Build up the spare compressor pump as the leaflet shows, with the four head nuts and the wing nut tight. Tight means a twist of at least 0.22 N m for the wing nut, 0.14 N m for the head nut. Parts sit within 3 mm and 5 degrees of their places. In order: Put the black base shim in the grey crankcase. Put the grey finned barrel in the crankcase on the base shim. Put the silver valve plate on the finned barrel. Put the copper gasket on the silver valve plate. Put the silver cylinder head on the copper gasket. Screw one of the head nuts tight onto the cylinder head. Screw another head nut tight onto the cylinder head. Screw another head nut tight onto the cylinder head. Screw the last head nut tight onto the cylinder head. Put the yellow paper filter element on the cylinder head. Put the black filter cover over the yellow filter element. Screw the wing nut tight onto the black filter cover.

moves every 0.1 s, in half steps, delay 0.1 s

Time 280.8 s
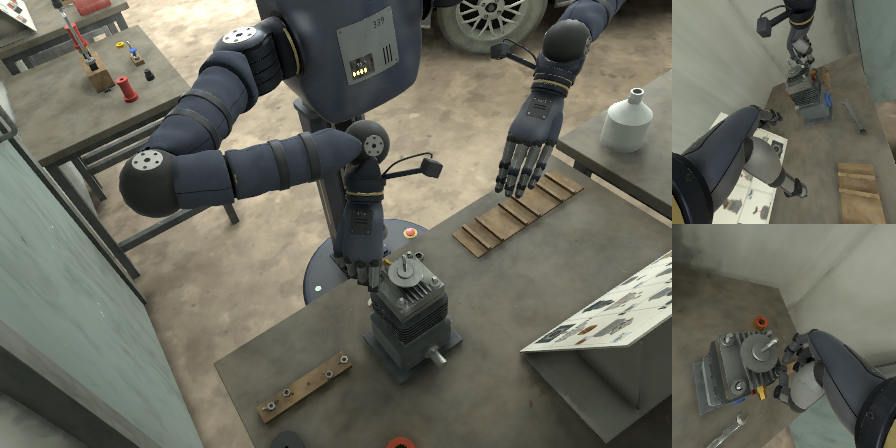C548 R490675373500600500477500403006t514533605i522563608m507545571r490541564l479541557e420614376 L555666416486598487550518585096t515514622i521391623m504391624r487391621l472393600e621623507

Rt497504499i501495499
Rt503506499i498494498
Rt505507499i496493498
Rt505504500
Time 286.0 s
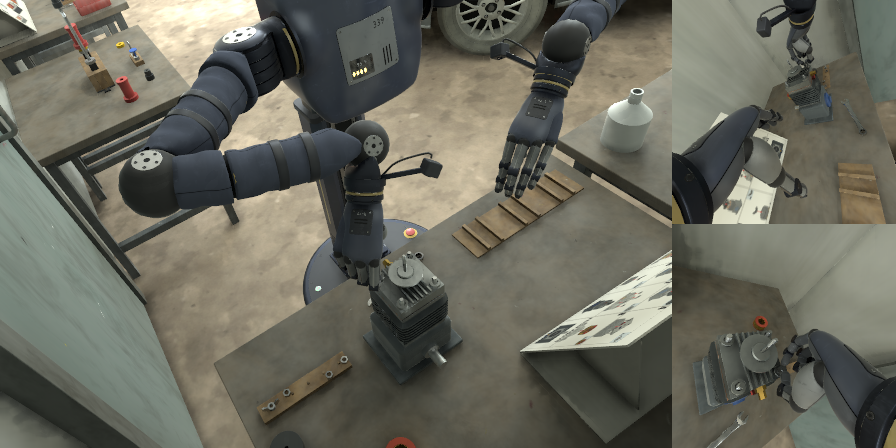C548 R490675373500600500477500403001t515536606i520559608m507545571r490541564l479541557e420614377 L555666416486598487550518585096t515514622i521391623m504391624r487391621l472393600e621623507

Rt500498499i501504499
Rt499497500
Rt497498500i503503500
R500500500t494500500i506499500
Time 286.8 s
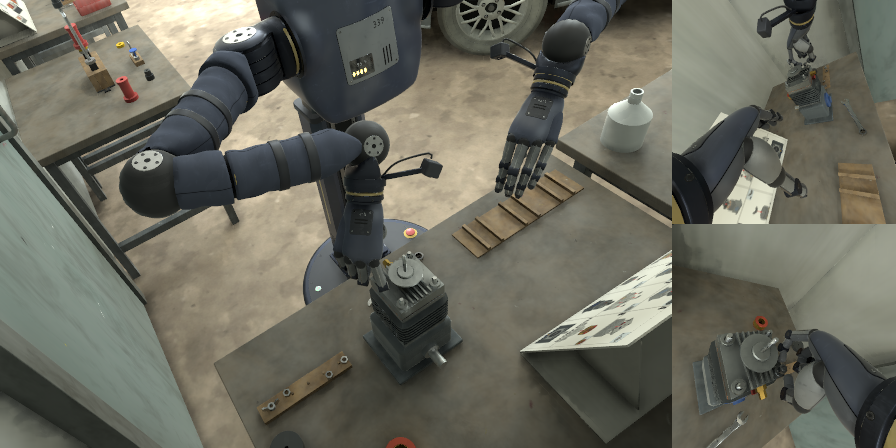C548 R490676373500600500477500403002t507534605i529560607m507545571r490541564l479541557e420614376 L555666416486598487550518585096t515514622i521391623m504391624r487391621l472393600e621623507

Rt505507499i495493498
Rt505505499
hold
hold
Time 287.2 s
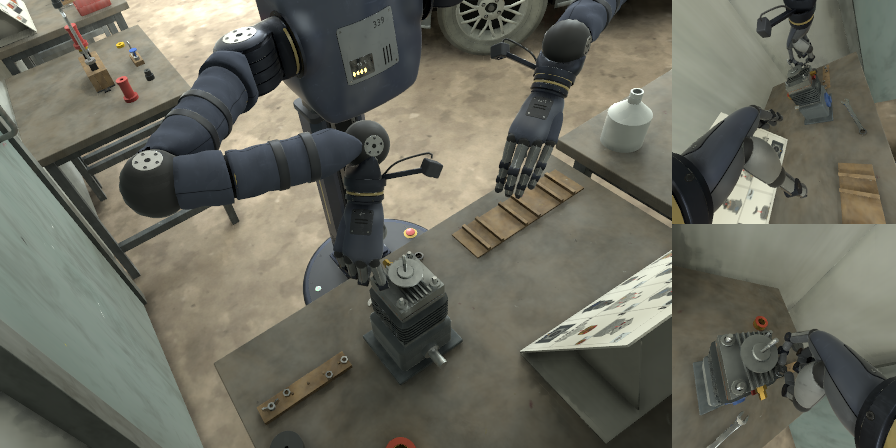C548 R491675373500600500477500403000t508538605i526556608m507545571r490541564l479541557e420614376 L555666416486598487550518585096t515514622i521391623m504391624r487391621l472393600e621623507

Rt504503499
hold
hold
Rt504503498
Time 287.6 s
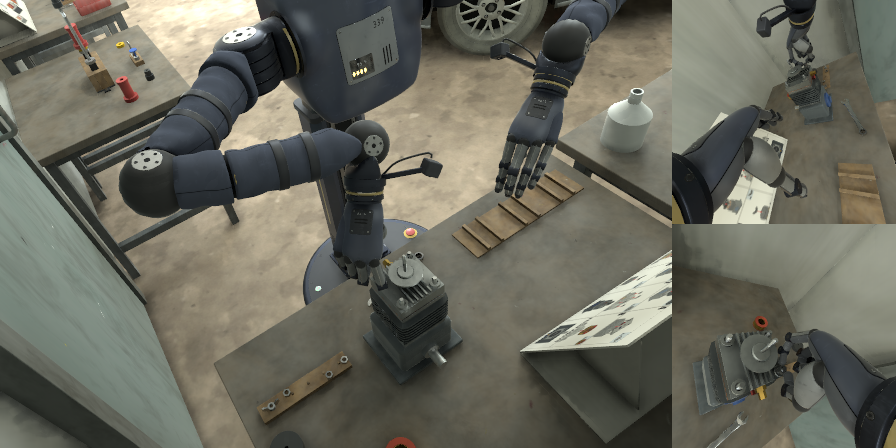C548 R490675373500600500477500403000t509538606i526557608m507545571r490541564l479541557e420614376 L555666416486598487550518585096t515514622i521391623m504391624r487391621l472393600e621623507

Ri497496497
hold
Rt500500499i499499499
Rt498498500i502501500
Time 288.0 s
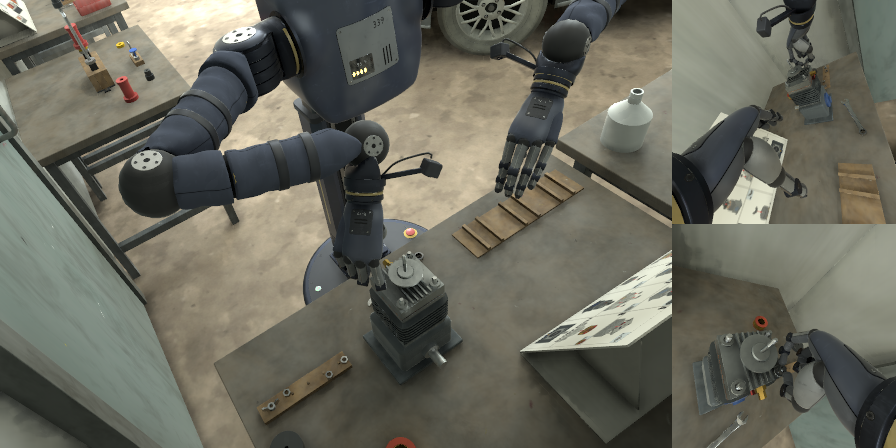C548 R490675373500600500477500403000t510537606i525557608m507545571r490541564l479541557e420614377 L555666416486598487550518585096t515514622i521391623m504391624r487391621l472393600e621623507

Rt497498500i503502500
hold
Rt498499500i502501499
Rt498500500
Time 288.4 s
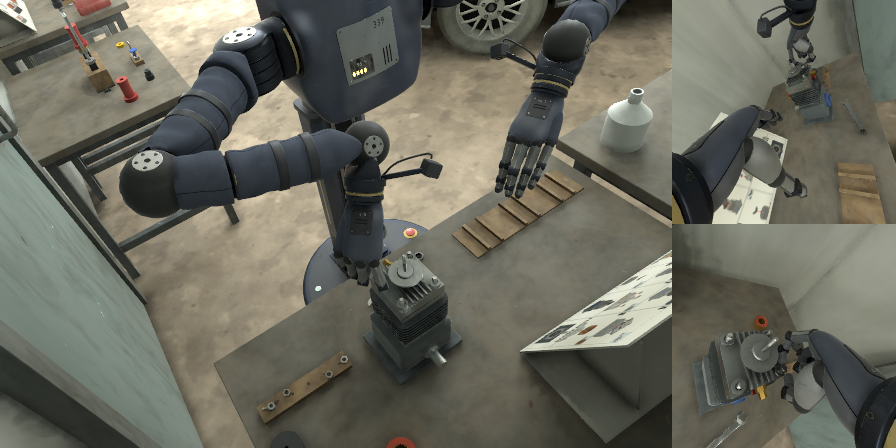C548 R490676373500600500477500403001t508535606i528559608m507545571r490541564l479541557e420614376 L555666416486598487550518585096t515514622i521391623m504391624r487391621l472393600e621623507

Rt498500500
Rt500501500i500498500
Rt502504499i498496499
Rt505506499i496494499
Rt505506498i496494498
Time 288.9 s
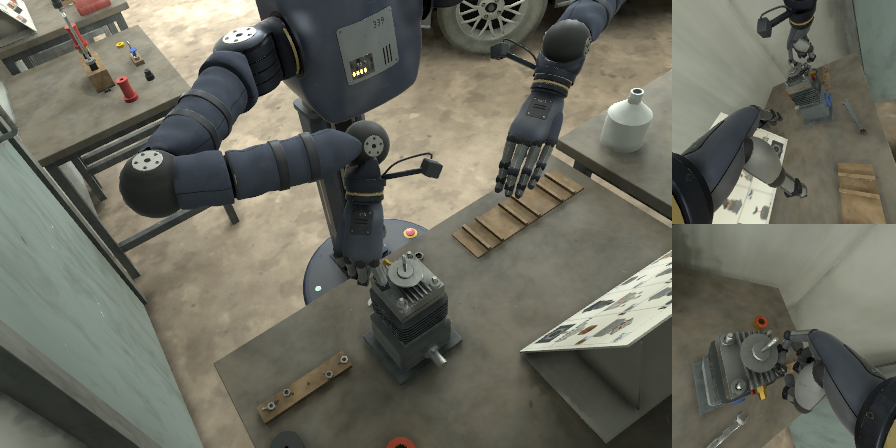C548 R490676373500600500477500403000t507536605i528557607m507545571r490541564l479541557e420614376 L555666416486598487550518585096t515514622i521391623m504391624r487391621l472393600e621623507

Rt504503500i497496499
Rt504503499
hold
hold
